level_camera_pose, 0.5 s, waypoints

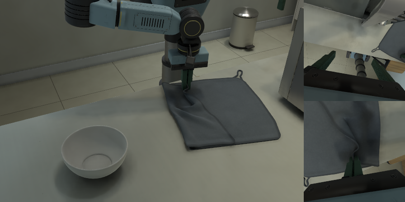R 109 583 903, 0 100 1, -98 1 -19, 2. L 451 370 1050, 0 100 0, -91 0 -43, 110. Camera 1621, 0 58 81, 100 0 0
R527646476500600501402501481002 L613593513500600500409500457110

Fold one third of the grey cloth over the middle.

R526639478500600501402501481000 L613593512
